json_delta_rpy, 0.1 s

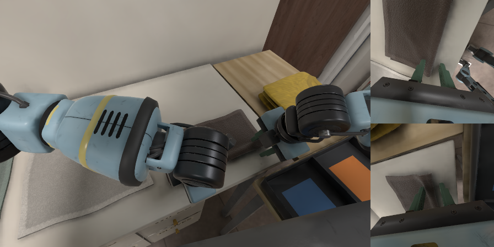R 412 -272 849, 28 6 -96, -94 -20 -29, 36. L 367 -51 850, 28 5 -96, -94 -21 -28, 34. Base. Head -12 52. Camera 197 -15 1277, 61 -12 -78, -20 -98 0

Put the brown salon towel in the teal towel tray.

{"right": {"position": {"x": -3.0, "y": -0.4, "z": 0.1}, "rotation": {"roll": -0.3, "pitch": 1.6, "yaw": 0.1}, "grip": 0.36}, "left": {"position": {"x": -2.4, "y": -0.5, "z": 0.6}, "rotation": {"roll": -0.3, "pitch": 1.6, "yaw": 0.0}, "grip": 0.36}}
